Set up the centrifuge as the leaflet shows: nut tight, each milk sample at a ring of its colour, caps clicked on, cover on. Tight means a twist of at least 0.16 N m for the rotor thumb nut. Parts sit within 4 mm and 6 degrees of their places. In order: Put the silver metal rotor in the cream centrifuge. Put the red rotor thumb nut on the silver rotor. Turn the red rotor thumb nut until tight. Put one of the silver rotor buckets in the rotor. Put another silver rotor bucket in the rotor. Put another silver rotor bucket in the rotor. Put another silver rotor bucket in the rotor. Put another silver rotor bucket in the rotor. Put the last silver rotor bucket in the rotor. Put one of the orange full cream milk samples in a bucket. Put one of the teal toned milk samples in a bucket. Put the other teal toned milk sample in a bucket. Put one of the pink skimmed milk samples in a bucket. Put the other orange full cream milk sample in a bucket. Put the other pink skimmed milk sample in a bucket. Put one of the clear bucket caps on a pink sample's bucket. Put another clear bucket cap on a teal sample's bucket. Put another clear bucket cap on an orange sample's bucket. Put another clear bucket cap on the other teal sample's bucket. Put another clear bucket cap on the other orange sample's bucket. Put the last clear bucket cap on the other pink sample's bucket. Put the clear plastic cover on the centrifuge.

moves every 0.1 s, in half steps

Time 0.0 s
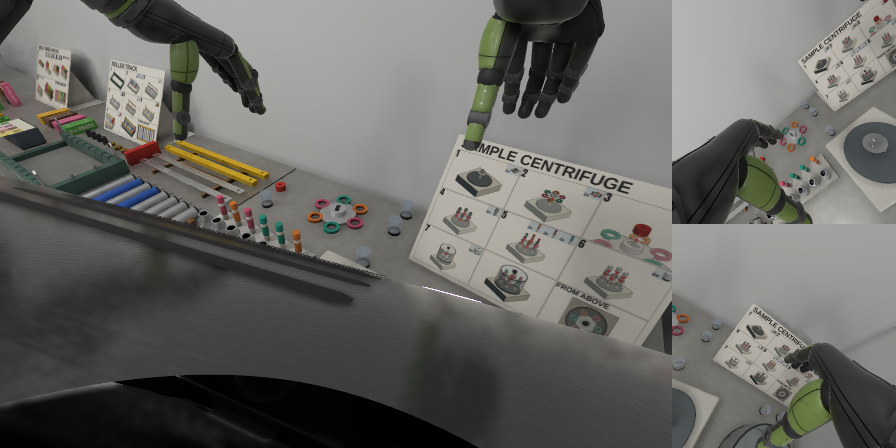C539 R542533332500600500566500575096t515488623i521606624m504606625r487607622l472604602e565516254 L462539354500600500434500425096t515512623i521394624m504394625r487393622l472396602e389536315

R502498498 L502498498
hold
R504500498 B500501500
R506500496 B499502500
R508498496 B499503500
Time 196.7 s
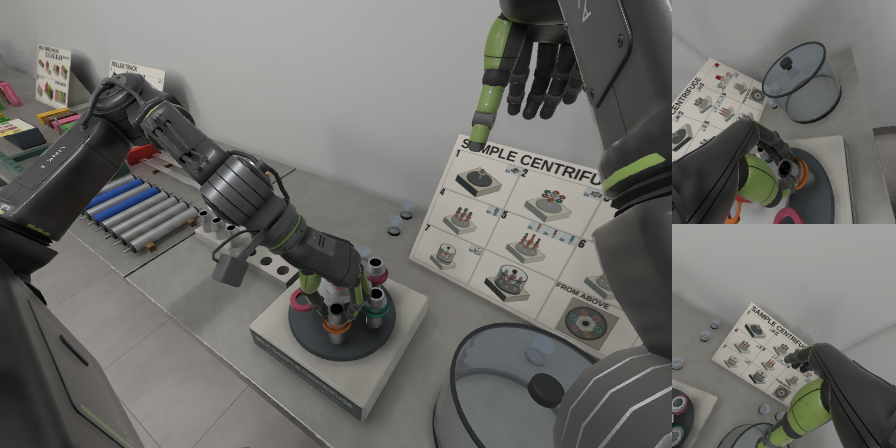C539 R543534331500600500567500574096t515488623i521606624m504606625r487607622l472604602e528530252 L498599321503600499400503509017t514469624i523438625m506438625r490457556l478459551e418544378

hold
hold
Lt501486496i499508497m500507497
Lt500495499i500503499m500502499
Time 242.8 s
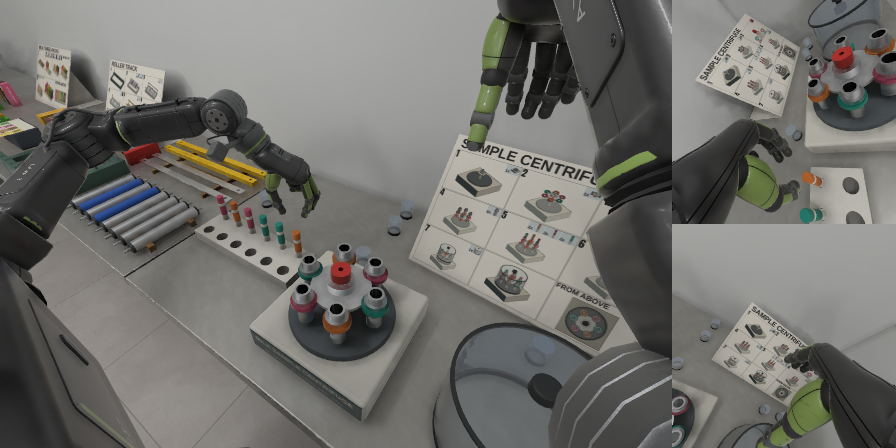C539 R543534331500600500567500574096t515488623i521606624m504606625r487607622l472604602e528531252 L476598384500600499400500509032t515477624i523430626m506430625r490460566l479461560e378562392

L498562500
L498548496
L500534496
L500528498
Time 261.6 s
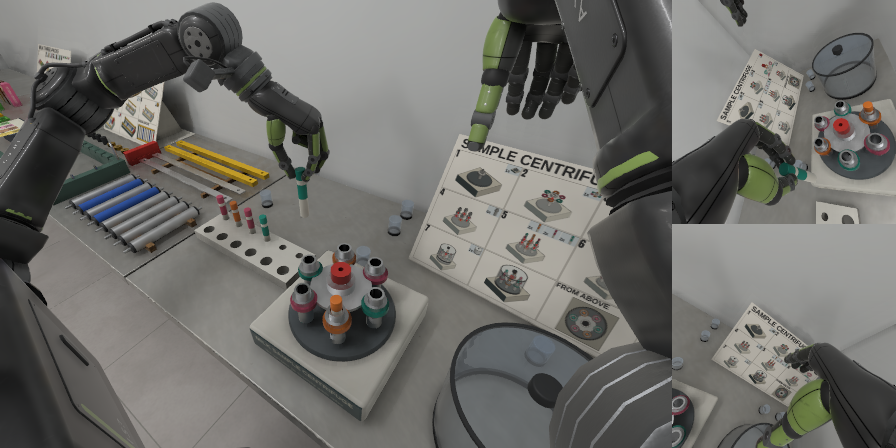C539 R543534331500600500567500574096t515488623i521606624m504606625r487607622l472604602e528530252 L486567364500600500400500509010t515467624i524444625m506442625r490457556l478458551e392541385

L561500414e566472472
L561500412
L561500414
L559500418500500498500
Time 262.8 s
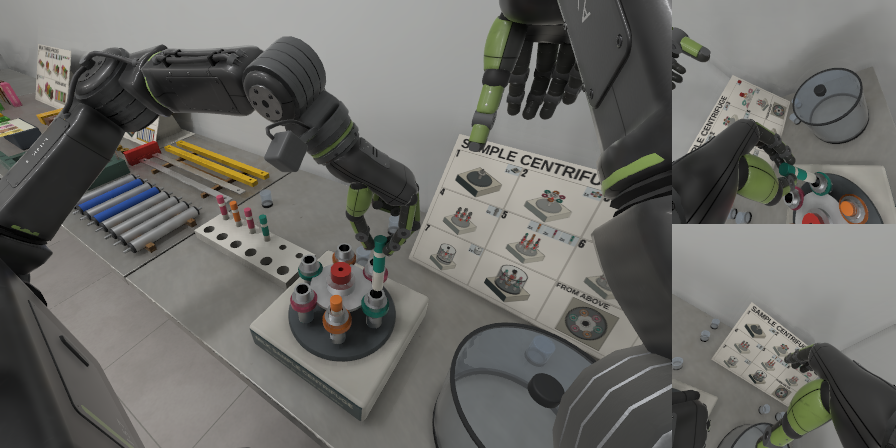C539 R543534331500600500567500574096t515488623i521606624m504606625r487607622l472604602e528530252 L514573328501600500400501509010t515467624i524444625m506442625r490457556l478458551e423534368

L496512500e498498500
L496508500
L496502500
hold
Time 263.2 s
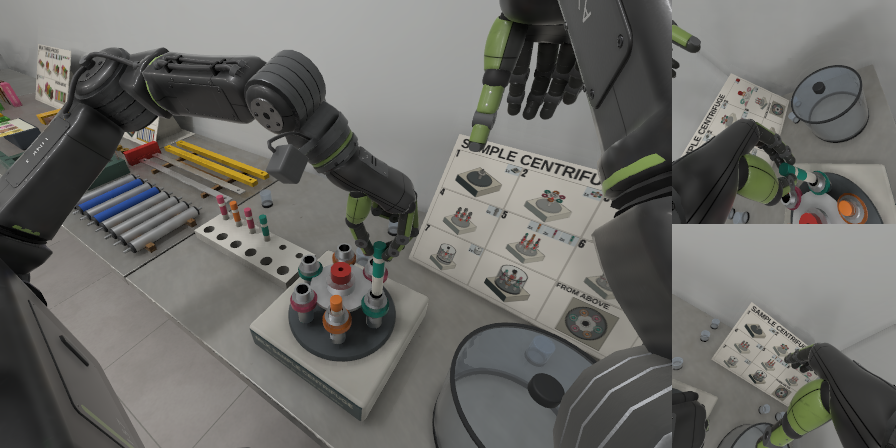C539 R543534331500600500567500574096t515488623i521606624m504606625r487607622l472604602e528530252 L513575328501600500400501509010t515467624i524444625m506442625r490457556l478458551e422534369

hold
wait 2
L496498500
L494498500
hold
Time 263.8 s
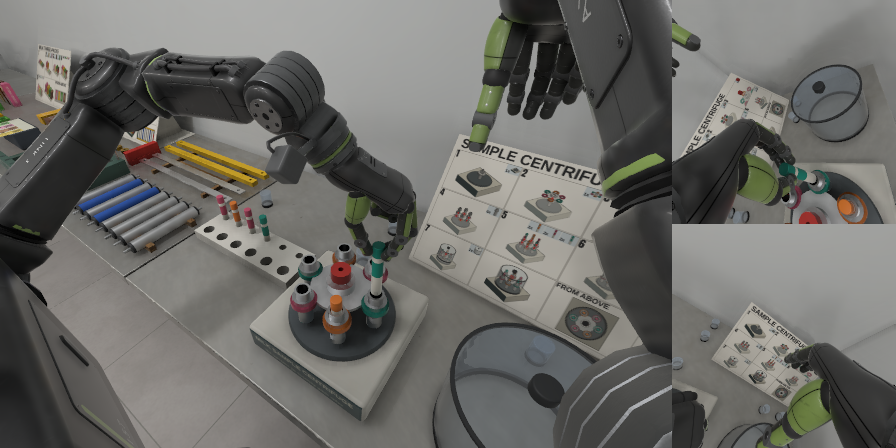C539 R543534331500600500567500574096t515488623i521606624m504606625r487607622l472604602e528530252 L513575328501600500400501509010t515467624i524444625m506442625r490457556l478458551e422534369

L496498500
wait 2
L498498498502500500500
L498500498504500500500
L498500498504500500500
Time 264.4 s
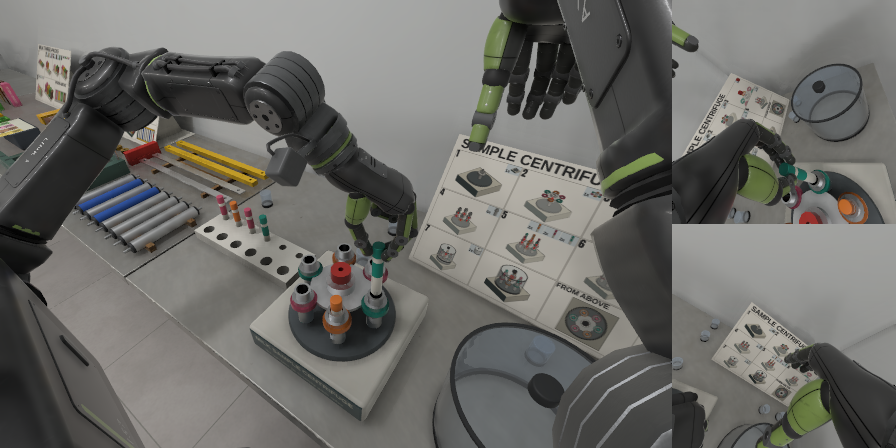C539 R543534331500600500567500574096t515488623i521606624m504606625r487607622l472604602e528530252 L513575328501600501400501509010t515467624i524444625m506442625r490457556l478458551e422534368

L498500498504500500500
L498502498
L498504498502500500500
L498506500
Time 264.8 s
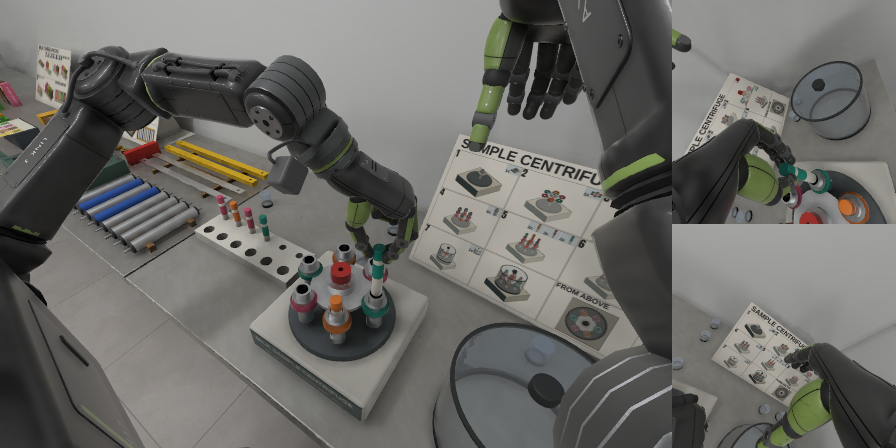C539 R543534331500600500567500574096t515488623i521606624m504606625r487607622l472604602e528530252 L513576328501600503400501509010t515467624i524444625m506442625r490457556l478458551e423533368

L498508500
L496510500
L496508500
hold
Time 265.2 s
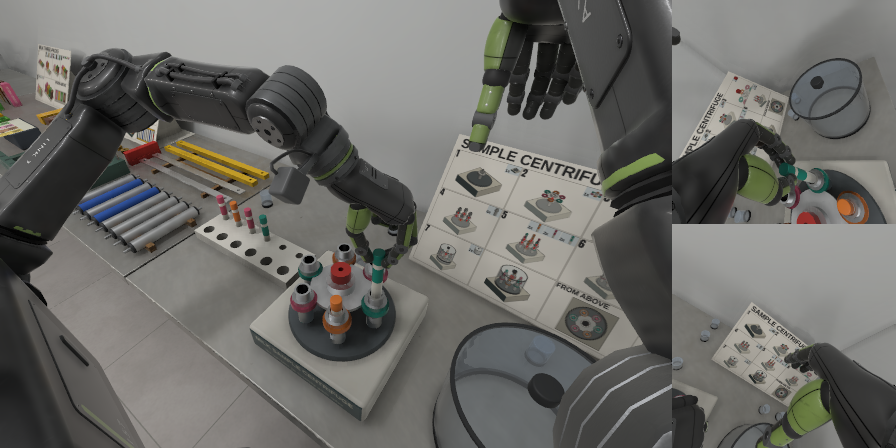C539 R543534331500600500567500574096t515488623i521606624m504606625r487607622l472604602e528530252 L513578328501600504400501509010t515467624i524444625m506442625r490457556l478458551e423534368

hold
hold
L498506498
L496514498
L496522498
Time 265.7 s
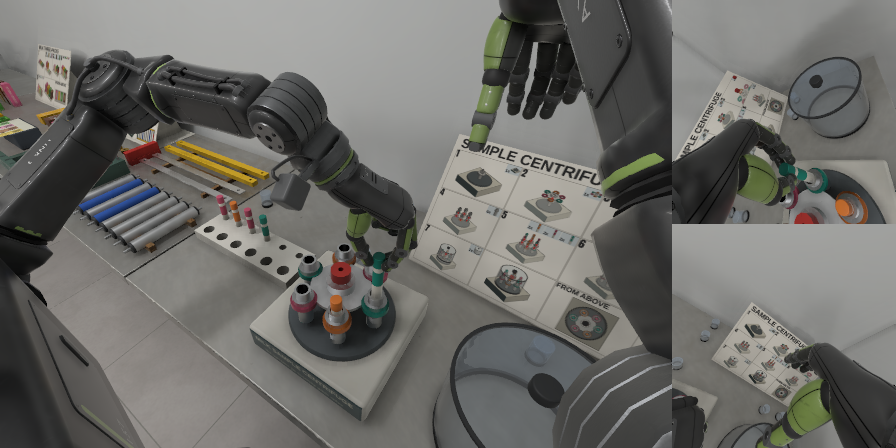C539 R543534331500600500567500574096t515488623i521606624m504606625r487607622l472604602e528530252 L513580327501600503400501509010t515467624i524444625m506442625r490457556l478458551e423535369

L498526500
L498530500
L498530502
L498528500
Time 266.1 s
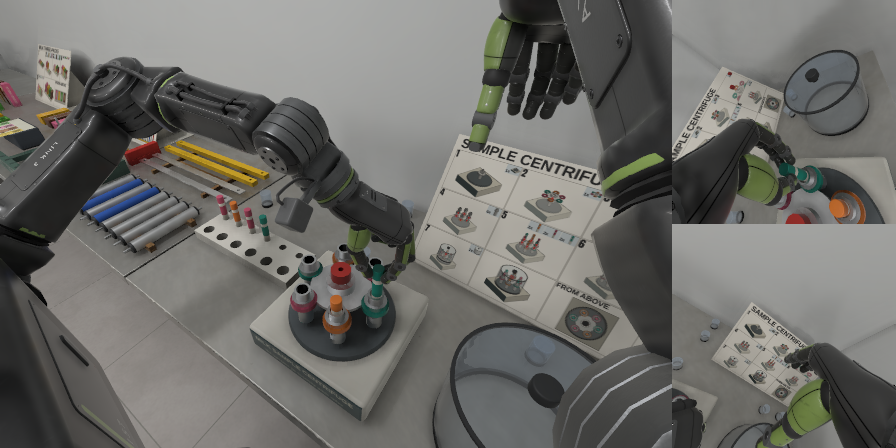C539 R543534331500600500567500574096t515488623i521606624m504606625r487607622l472604602e528530252 L514587328501600503400501509010t515467624i524444625m506442625r490457556l478458551e424537370

L498526500
L496522498e504504500
L496516498
L496510500
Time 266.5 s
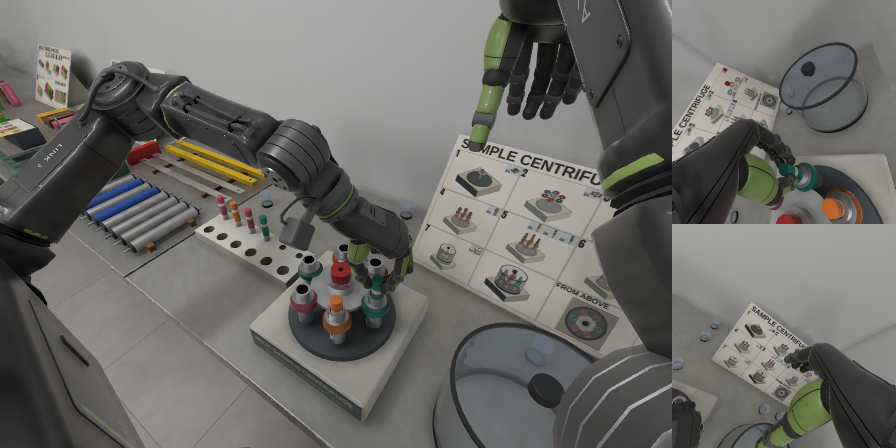C539 R543534331500600500567500574096t515488623i521606624m504606625r487607622l472604602e528530252 L514592328501600504400501509010t515467624i524444625m506442625r490457556l478458551e425538370

L498508500
L498506500
L498506500i499503499
hold
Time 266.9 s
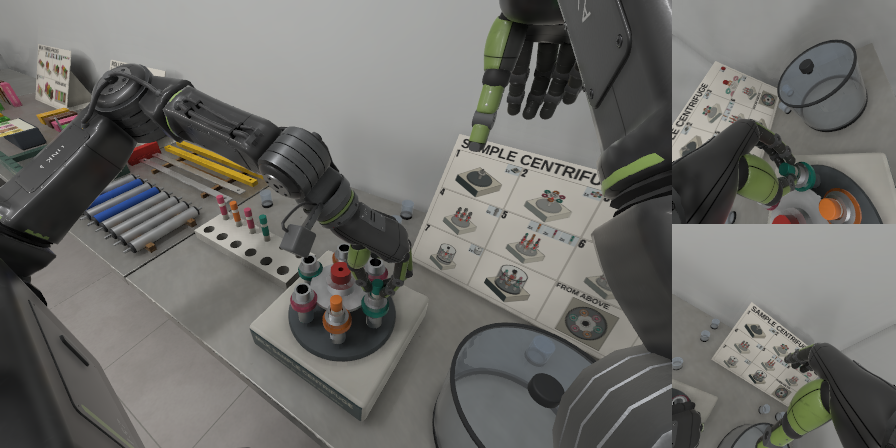C539 R543534331500600500567500574096t515488623i521606624m504606625r487607622l472604602e528530252 L514594328501600503400501509010t515467624i524444625m506442625r490457556l478458551e425539371

hold
hold
Lt500495499i500502500m500503499
L496496500t500501500i500501500m500501500
Lt500502500i500498500m500498500
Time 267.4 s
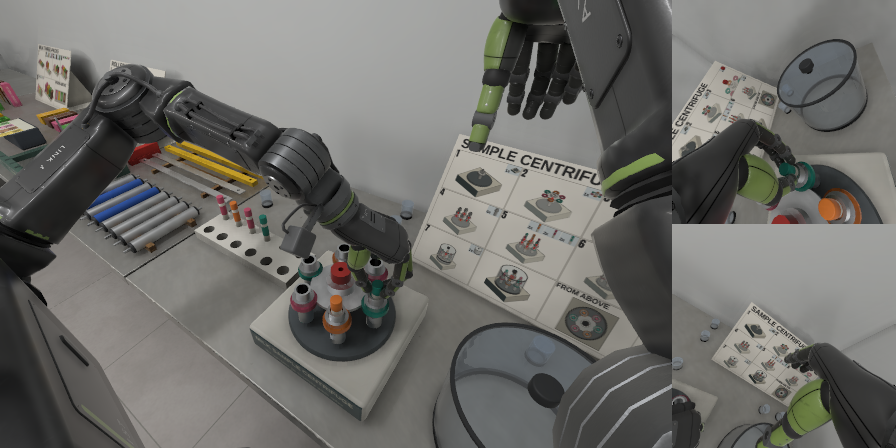C539 R543534331500600500567500574096t515488623i521606624m504606625r487607622l472604602e528530252 L514594328501600503400501509011t515468624i524443626m507441625r490457556l478458551e425539371

Lt500504500i500495500m500496500
Lt500509500i500488500m500489500r500501502l500501501
Li500488500m500490500r500504504l501503503
Lt500504500i500492500r500501505l500501504
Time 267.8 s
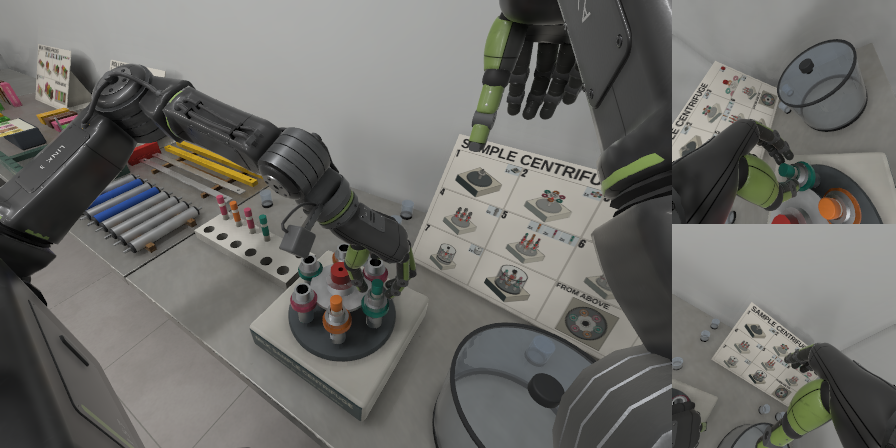C539 R543534331500600500567500574096t515488623i521606624m504606625r487607622l472604602e528530252 L514594328501600503400501509028t515476624i524433626m507432625r490458557l478459552e425539371

Lm500498500r500501503l500501503
Lr500500506l501501506
hold
Lr500501505
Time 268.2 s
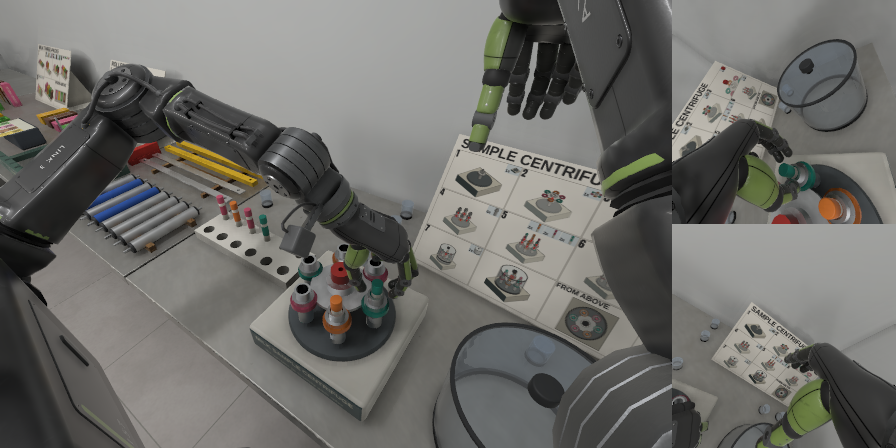C539 R543534331500600500567500574096t515488623i521606624m504606625r487607622l472604602e528530252 L514594328501600503400501509031t515476624i524430626m507430625r490459563l479461557e425539371

L496496500
L496490500
L498480500
L496468502
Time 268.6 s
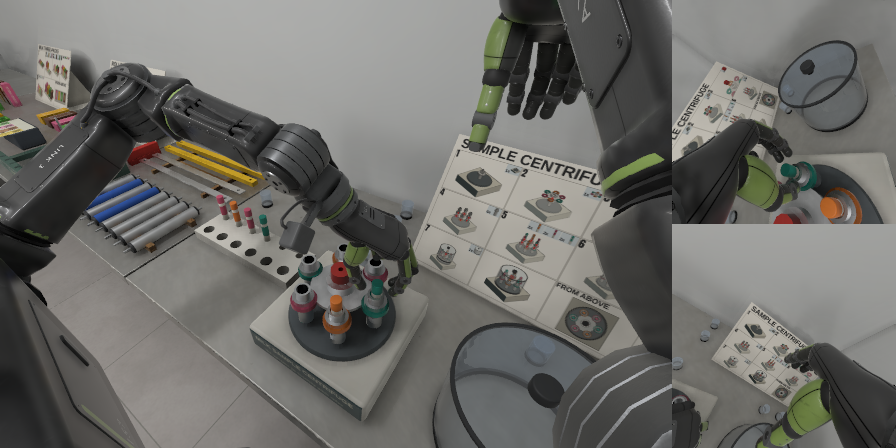C539 R543534331500600500567500574096t515488623i521606624m504606625r487607622l472604602e528530252 L514592328501600503400501509031t515476624i524430626m507430625r490460566l479461559e425539371

L490456505
L477458521
L459474543e456494527
L444490564
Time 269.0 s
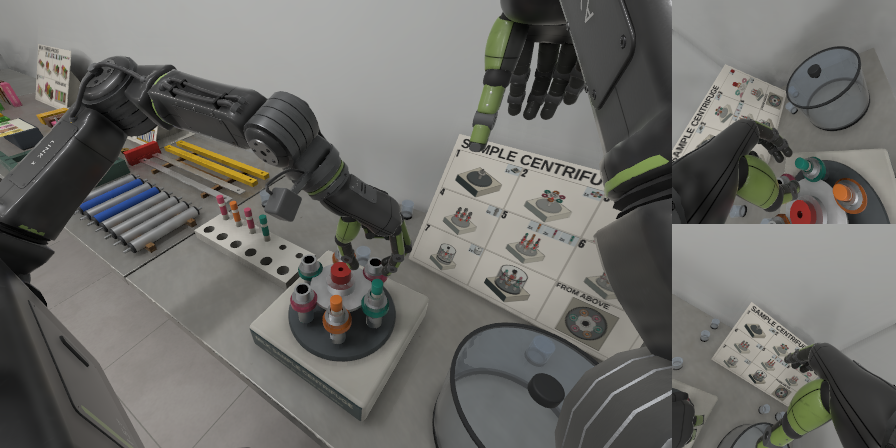C539 R543534331500600500567500574096t515488623i521606624m504606625r487607622l472604602e528530252 L509585332501600504400501509031t515476624i524430626m507430625r490460566l479461559e419537373

L437498574498500500500
L435500578498500502500e425520543
L433500576
L433500574
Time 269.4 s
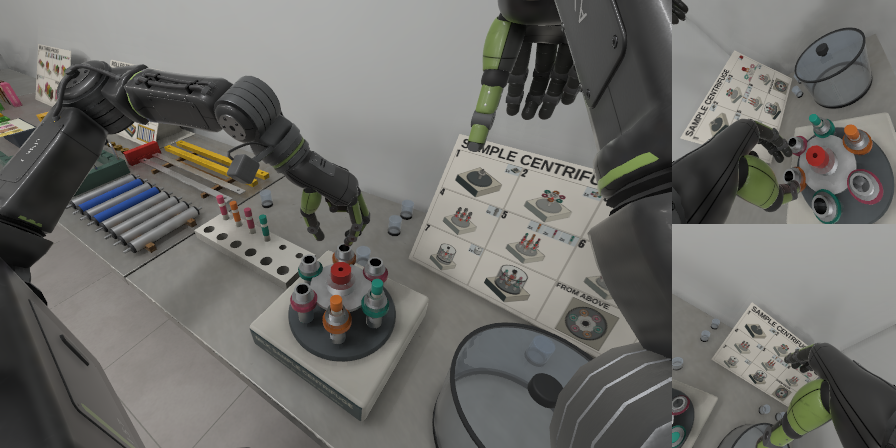C539 R543534331500600500567500574096t515488623i521606624m504606625r487607622l472604602e528531252 L496585349501600503400501509031t515476624i524430626m507430625r490460566l479461559e402541383

L433500576498500500500
L433500578e421528525
L433498578
L433498578
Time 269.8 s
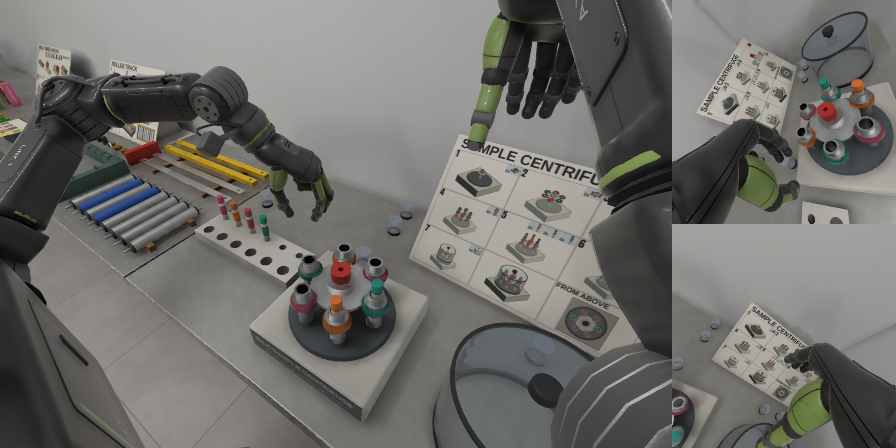C539 R543533331500600500567500574096t515488623i521606624m504606625r487607622l472604602e528530252 L482585366501600502400501509031t515476624i524430626m507430625r490460566l479461559e385547388

L435502578498500502500
L437500576e436526504
L435498576
L435500576
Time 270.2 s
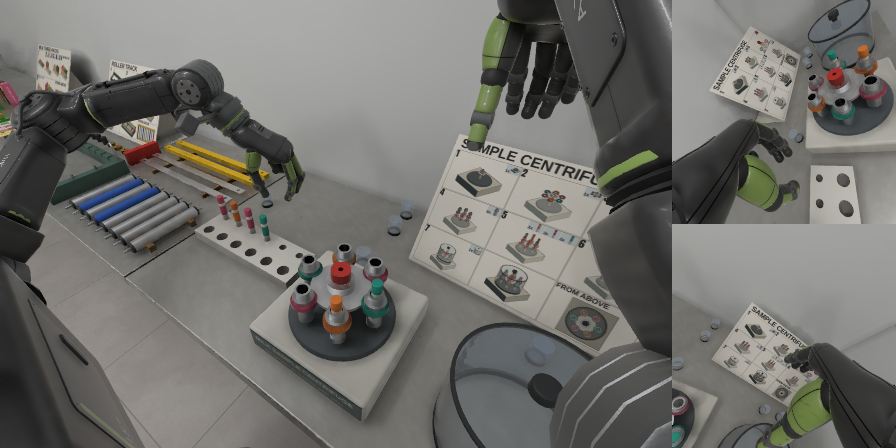C539 R543534331500600500567500574096t515488623i521606624m504606625r487607622l472604602e528530252 L468586383501600501400501509031t515476624i524430626m507430625r490460566l479461559e370553390

L435506576
L442526568498500502500
L455550553e462528496
L472568532
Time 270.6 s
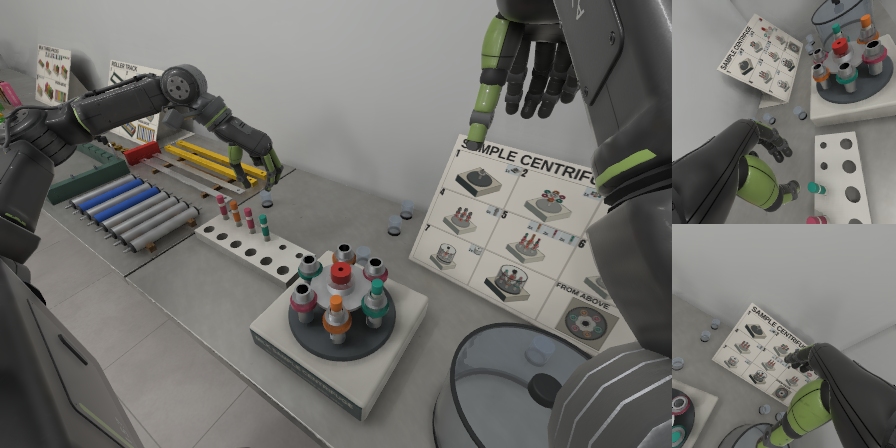C539 R543533331500600500567500574096t515488623i521606624m504606625r487607622l472604602e528530252 L456592397500600500400500509031t515476624i524430626m507430625r490460566l479461559e360560389

L487570511
L496564498
L500554496
L502542496
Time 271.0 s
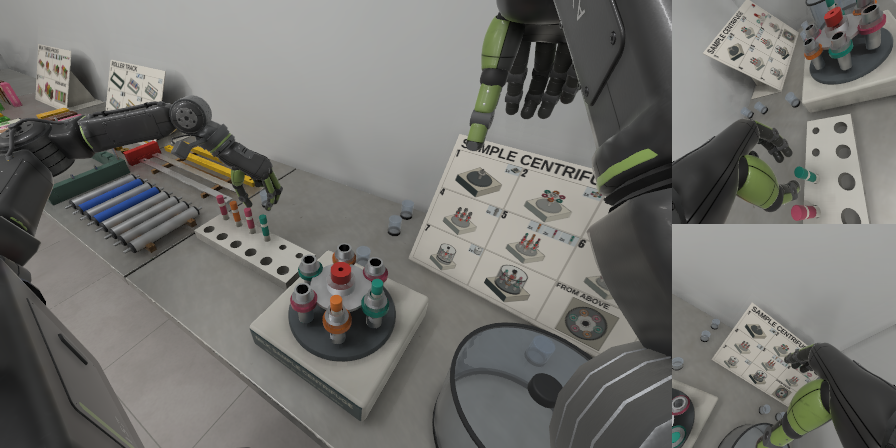C539 R543534331500600500567500574096t515488623i521606624m504606625r487607622l472604602e528530252 L454606399500600500400500509031t515476624i524430626m507430625r490460566l479461559e357565389

L502530496
L500524496
L500522496
L500520498
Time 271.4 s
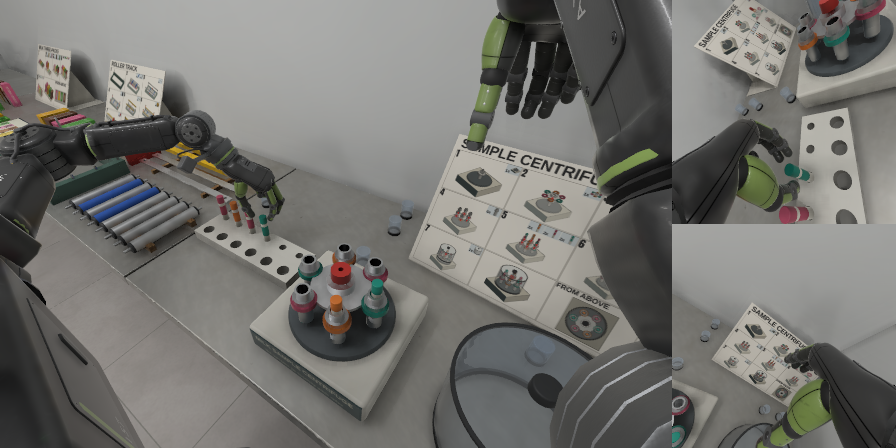C539 R543533331500600500567500574096t515488623i521606624m504606625r487607622l472604602e528530252 L454612398500600500400500509031t515476624i524430626m507430625r490460566l479461559e357568389

L500518500
L500512500
Le502494500
hold
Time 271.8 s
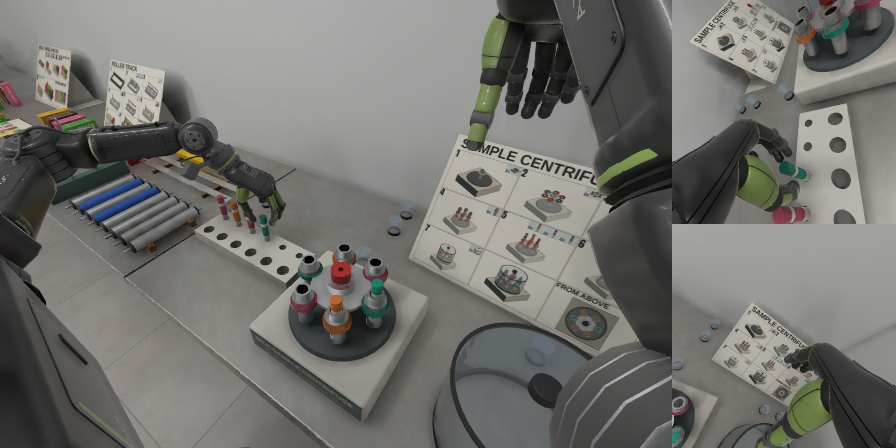C539 R543534331500600500567500574096t515488623i521606624m504606625r487607622l472604602e528530252 L454615399500600500400500509031t515476624i524430626m507430625r490460566l479461559e357568389

hold
hold
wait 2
L502498496
hold
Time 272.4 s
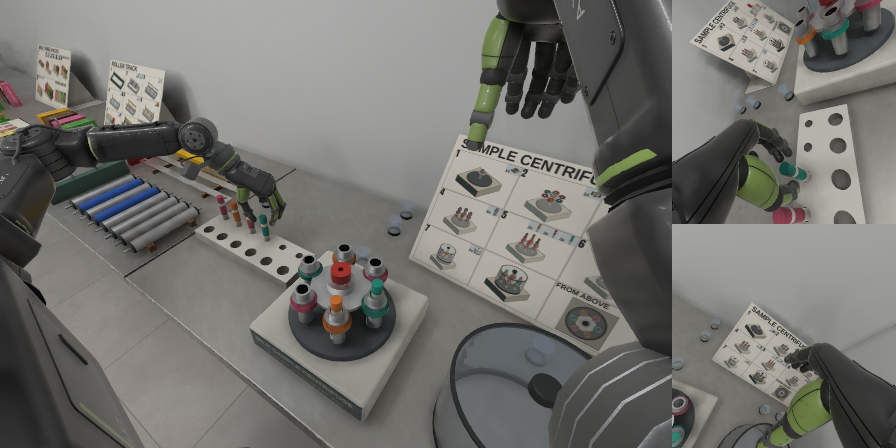C539 R543533331500600500567500574096t515488623i521606624m504606625r487607622l472604602e528530252 L455615399500600500400500509031t515476624i524430626m507430625r490460566l479461559e357568389

hold
hold
Lt500495500i500506500m500505500
hold
Li500506500m500505500
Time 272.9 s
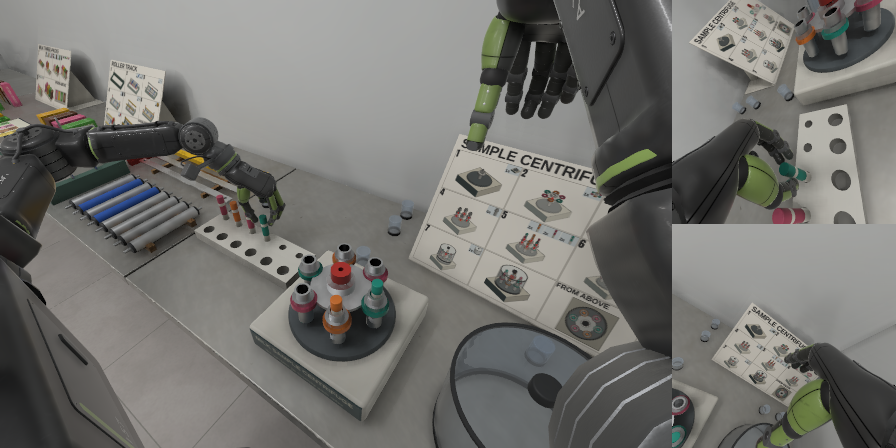C539 R543533331500600500567500574096t515488623i521606624m504606625r487607622l472604602e528530252 L455615398500600500400500509023t515472624i524435626m507434625r490460566l479461559e357568389

Lt500496500i500506500m500505500
Lt500496500i500506500m500505500
Lt500496500i500506500m500505500
Lt500496500i500506500m500505500
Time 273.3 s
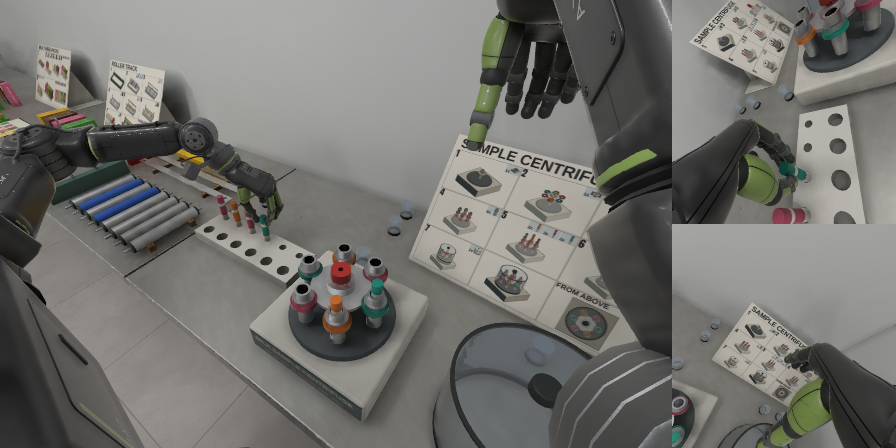C539 R543533331500600500567500574096t515488623i521606624m504606625r487607622l472604602e528530252 L455615398500600500400500509013t515469624i524442626m507440625r490460566l479461559e357568389

Lt500501500i500506500m500505500
Lt500498499i500502499m500501499
Lt501491497i499503498m499502498r500500499
Lt501484495i498504497m499504497r500500497l500500498
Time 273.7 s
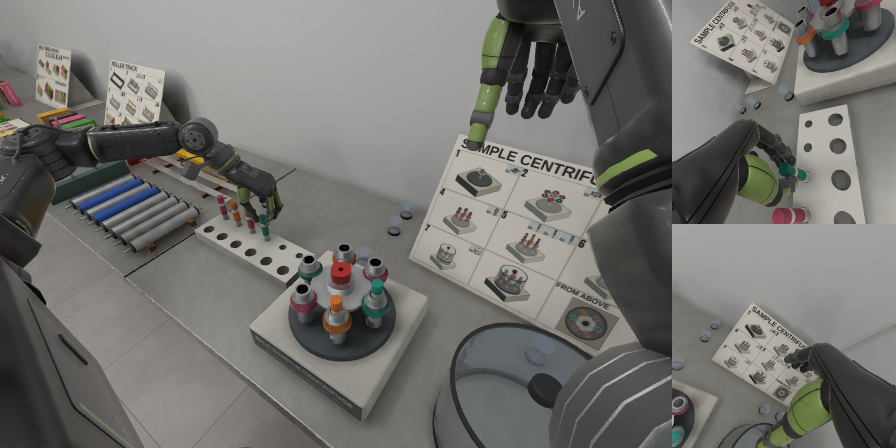C539 R543533331500600500567500574096t515488623i521606624m504606625r487607622l472604602e528530252 L455615399500600500400500509011t515468624i524444625m506441625r490460566l479461559e357568389

Lt502482495i498507497m499506497
Lt502485495i498508497m500507497r500500497l501500497
L500492496t501486496r500500497l501499497
L500482496r500500497
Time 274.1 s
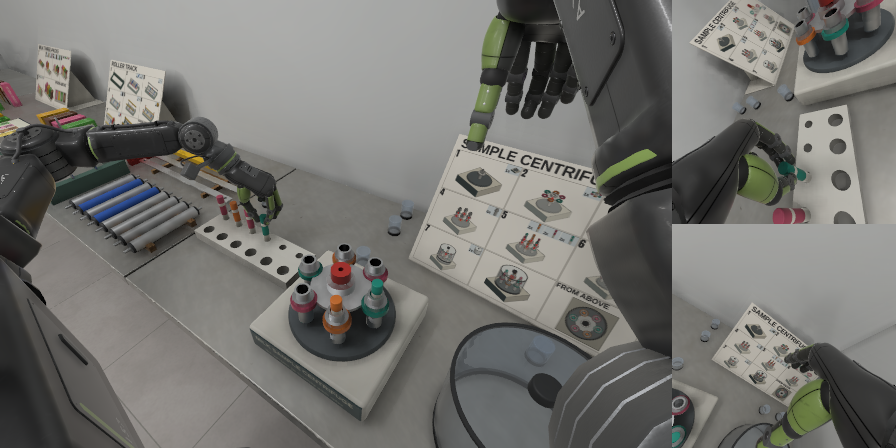C539 R543534331500600500567500574096t515488623i521606624m504606625r487607622l472604602e528530252 L455614398500600500400500509009t515466624i524443625m506441625r491460562l480461556e357568389

L502474498r500500497l500500498
L502470498r500500497l500500498
L500466498
L500462498r500499497l500499498
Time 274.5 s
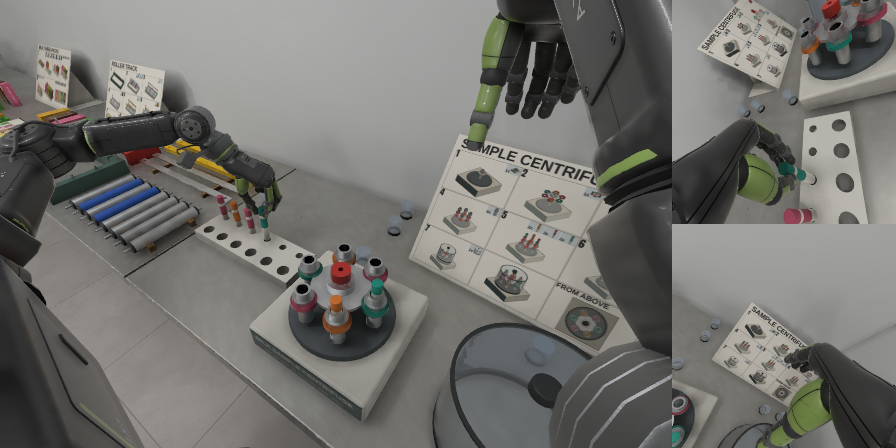C539 R543534331500600500567500574096t515488623i521606624m504606625r487607622l472604602e528530252 L455609398500600500400500509009t515467624i524444625m506441625r491460559l479461553e358566389

L500456498
L498446496
L498434496r499499499l500499499
L500424498e510470497
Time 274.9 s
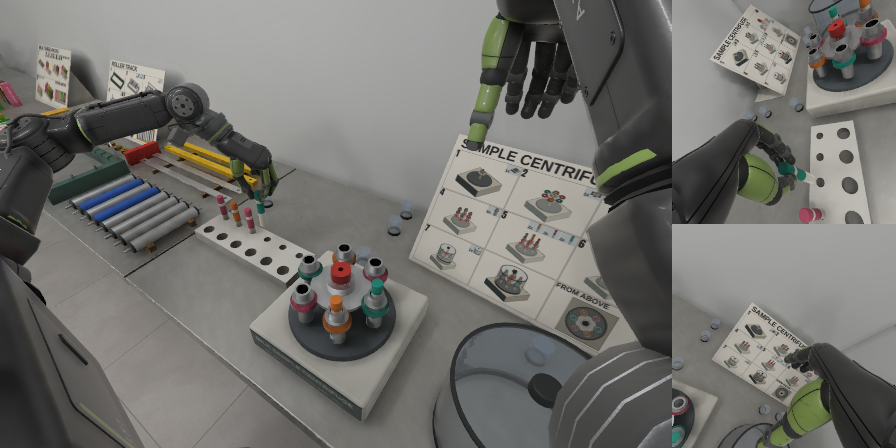C539 R543533331500600500567500574096t515488623i521606624m504606625r487607622l472604602e528530252 L455596398500600500400500509009t515467624i524444625m506441625r490459557l479459552e358563389

L502414494
L505406486r500498499l500499499
L516408471
L531422450
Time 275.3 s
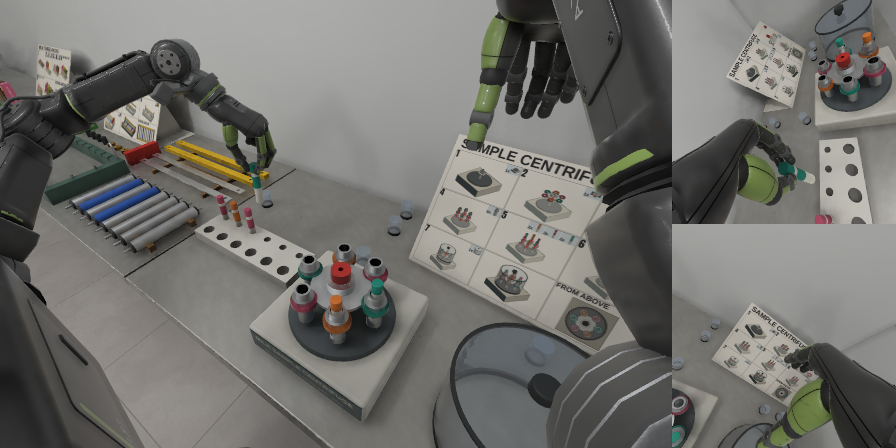C539 R543533331500600500567500574096t515488623i521606624m504606625r487607622l472604602e528530252 L456580396500600500400500509009t515467624i524444625m506441625r490457556l478458551e363555389

L542444433e538458496
L549468421
L553486414502500498500
L553496412
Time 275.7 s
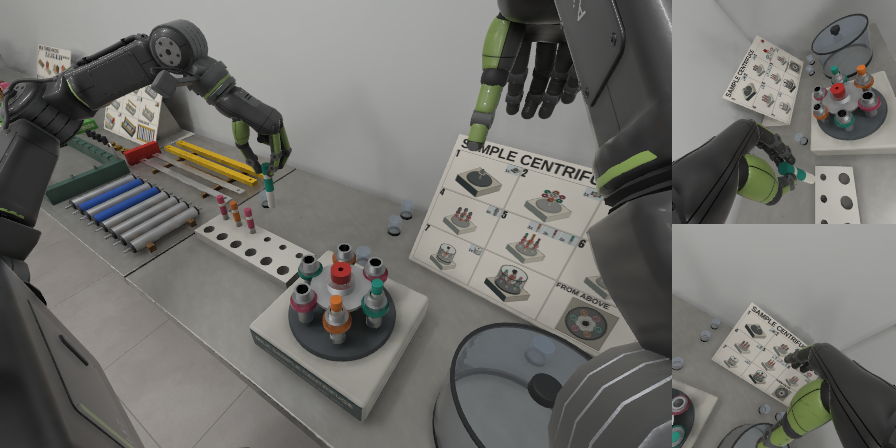C539 R543534331500600500567500574096t515488623i521606624m504606625r487607622l472604602e528530252 L468572378500600501400500509009t515466624i524444625m506441625r490457556l478458551e372548388

L551500413e550470493
L551500413
L547498417
L541498423e551470485
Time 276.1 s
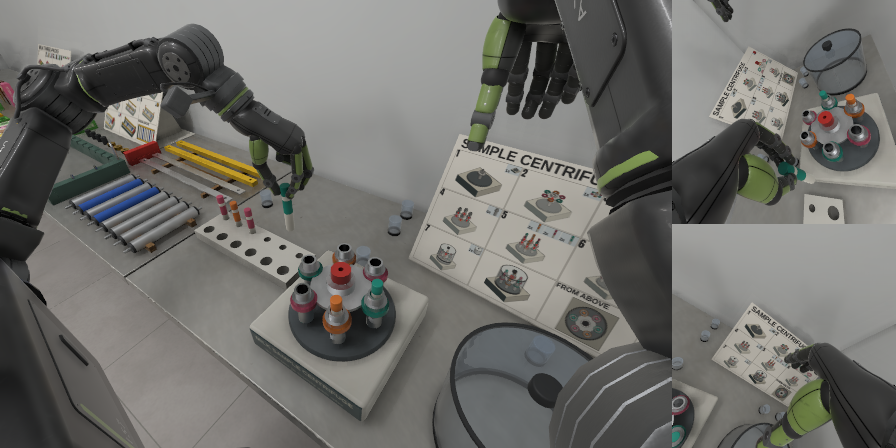C539 R543534331500600500567500574096t515488623i521606624m504606625r487607622l472604602e528530252 L479572360500600501400500509009t515466624i524444625m506441625r490457556l478458551e383542386

L536498434
L529498444
L521498457
L516498469
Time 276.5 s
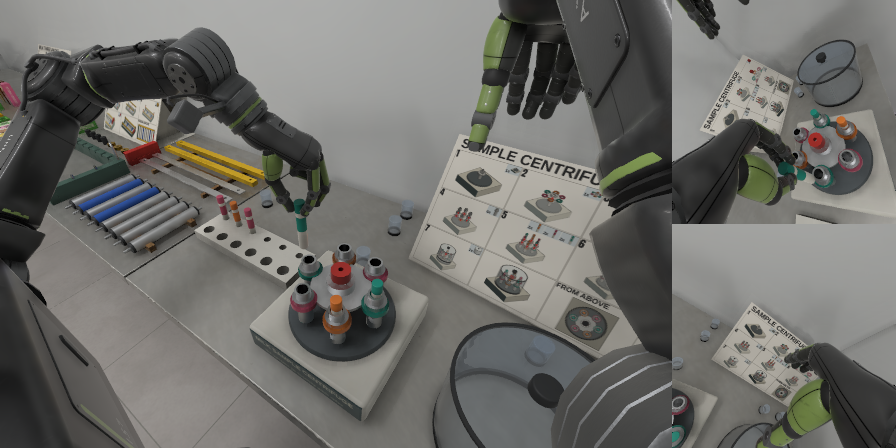C539 R543534331500600500567500574096t515488623i521606624m504606625r487607622l472604602e528530252 L485572349500600501400500509009t515466624i524444625m506441625r490457556l478458551e392537383

L511502479
L503506490
L498510496
L498510500
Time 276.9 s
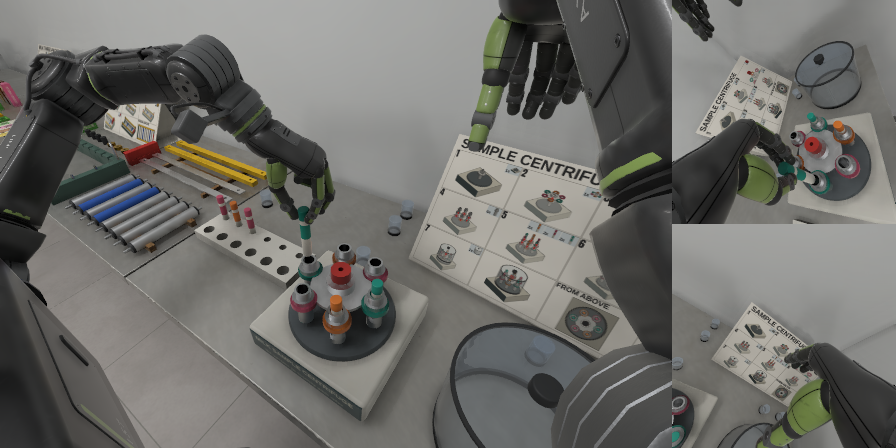C539 R543534331500600500567500574096t515488623i521606624m504606625r487607622l472604602e528530252 L486574347500600501400500509009t515466624i524444625m506441625r490457556l478458551e394536382

L498508500
hold
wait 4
L496498500
hold
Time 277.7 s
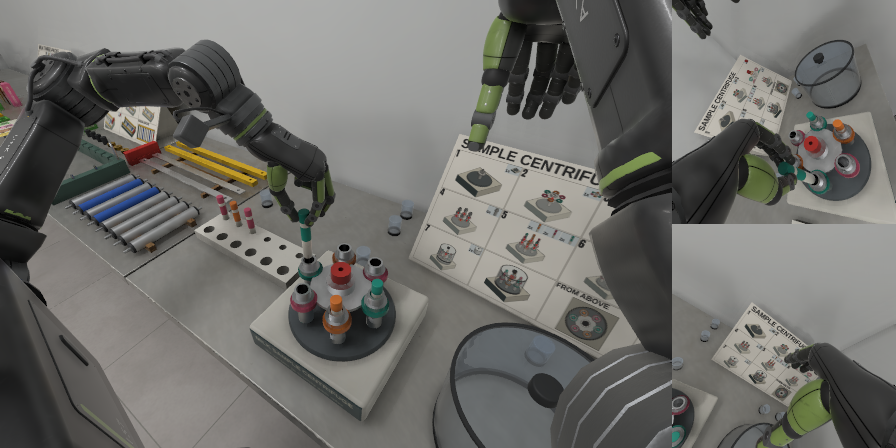C539 R543534331500600500567500574096t515488623i521606624m504606625r487607622l472604602e528530252 L486575347501600501400501509009t515466624i524444625m506441625r490457556l478458551e394537383

hold
hold
L498502498502500498500
L496506496
L496508496
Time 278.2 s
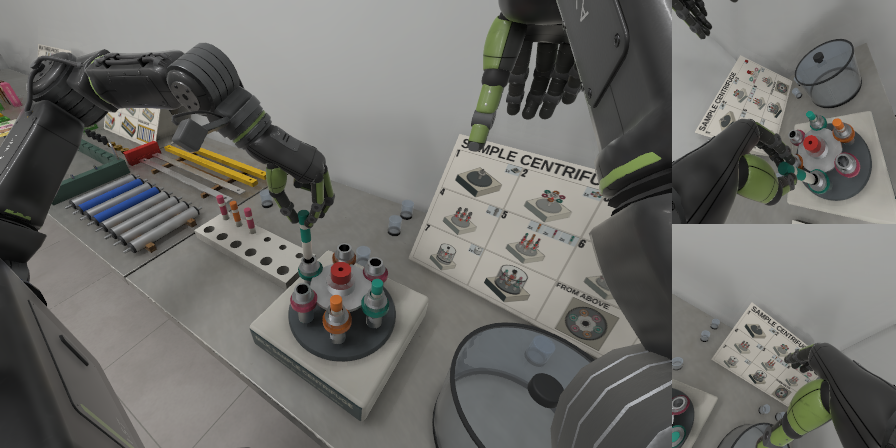C539 R543534331500600500567500574096t515488623i521606624m504606625r487607622l472604602e528530252 L486575347501600501400501509009t515466624i524444625m506441625r490457556l478458551e393537383

L496506498
L498508498
L498508498e498498500
L498508498
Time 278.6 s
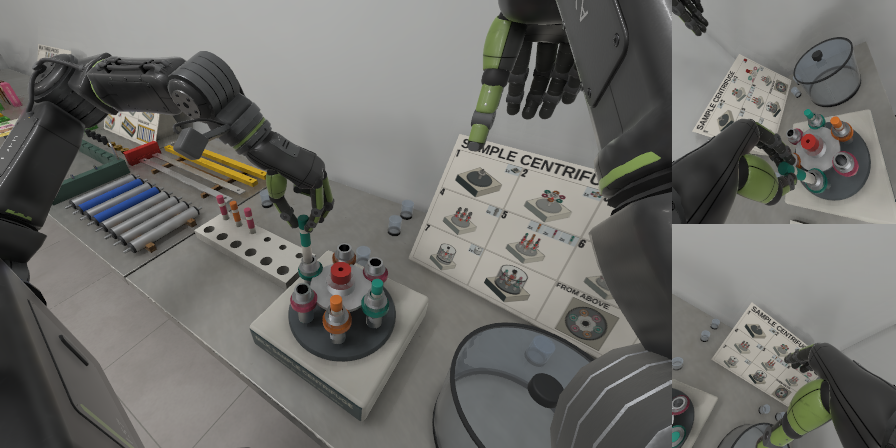C539 R543534331500600500567500574096t515488623i521606624m504606625r487607622l472604602e528530252 L486578347501600501400501509009t515466624i524444625m506441625r490457556l478458551e393537383

L498508500
hold
L498500500500500498500
hold
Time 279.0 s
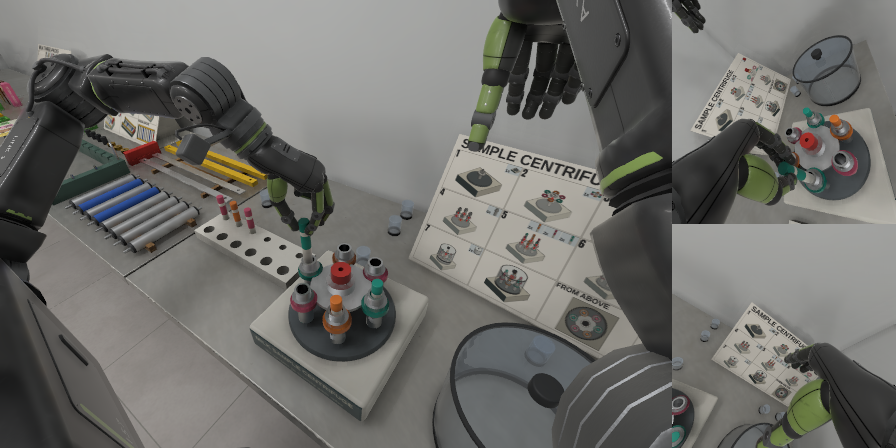C539 R543534331500600500567500574096t515488623i521606624m504606625r487607622l472604602e528530252 L486579347501600501400501509009t515466624i524444625m506441625r490457556l478458551e393538383

hold
L498504498
L498514498
L498522498
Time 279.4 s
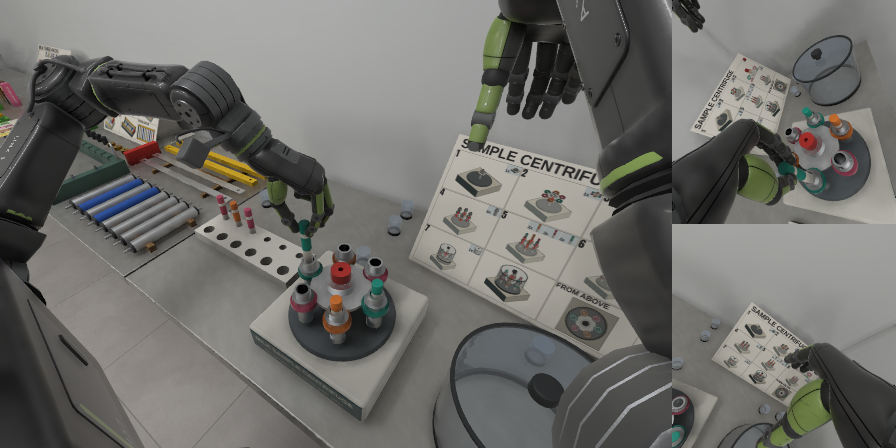C539 R543534331500600500567500574096t515488623i521606624m504606625r487607622l472604602e528530252 L486581347502600501400502509009t515466624i524444625m506441625r490457556l478458551e393538384

L498526498
L498530500
L496532500
L496530498
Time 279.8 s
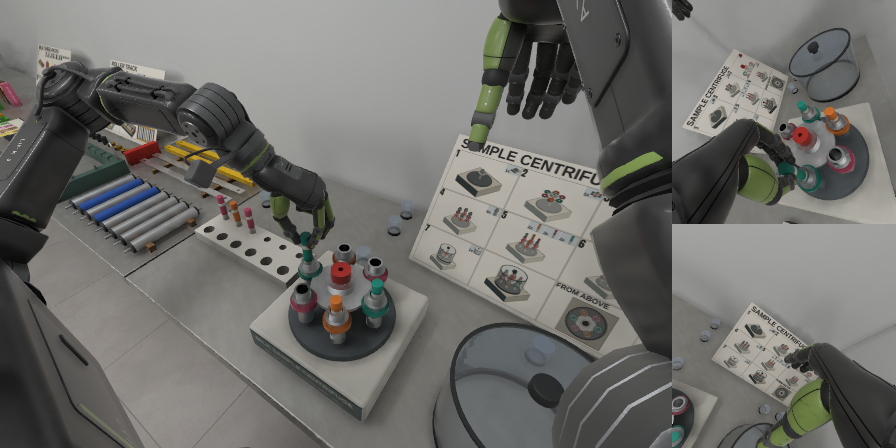C539 R543534331500600500567500574096t515488623i521606624m504606625r487607622l472604602e528530252 L486587347502600501400502509009t515466624i524444625m506441625r490457556l478458551e393541385

L498526498
L500522498e502504500
L500518500
L498510498
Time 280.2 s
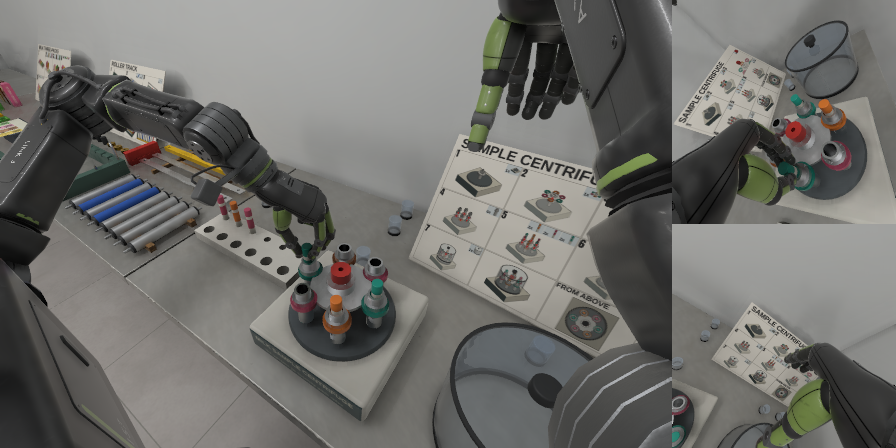C539 R543534331500600500567500574096t515488623i521606624m504606625r487607622l472604602e528531252 L486593347502600501400502509009t515466624i524444625m506441625r490457556l478458551e394542385

L498506500
L498506500
L498506500
hold
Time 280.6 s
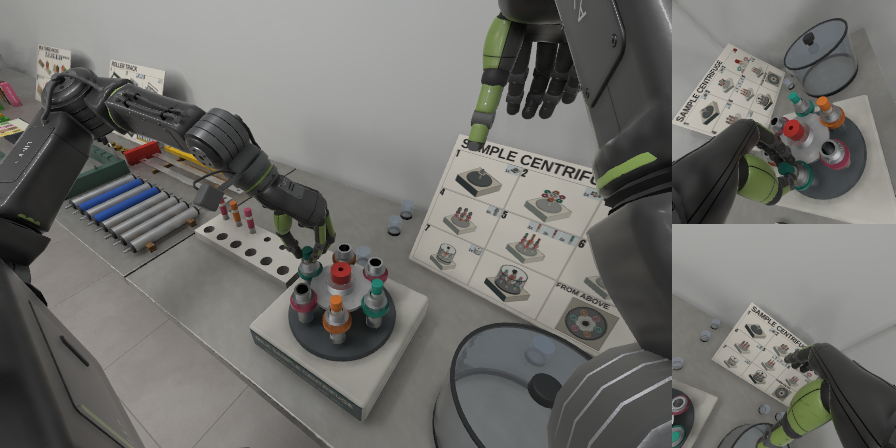C539 R543533331500600500567500574096t515488623i521606624m504606625r487607622l472604602e528531252 L486594347502600501400502509009t515466624i524444625m506441625r490457556l478458551e394543386

hold
L498498498
hold
Lt500489497i499506498m500505498
L498496498t500496499i500502499m500502499
Lt500501500i500499500m500499500
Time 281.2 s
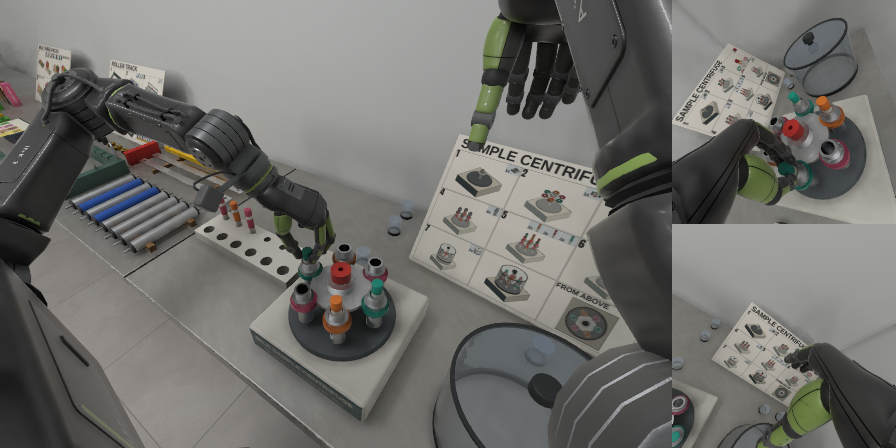C539 R543534331500600500567500574096t515488623i521606624m504606625r487607622l472604602e528531252 L486594347502600501400502509010t515467624i524443625m506441625r490457556l478458551e394543386

Lt500503500i500496500m500497500
L498494500t500505500i500495500m500495500
L500486500t500510500i500487500m500489500r500502504l500502504
L498474500t500507500i500489500m500492500r500501504l500501503
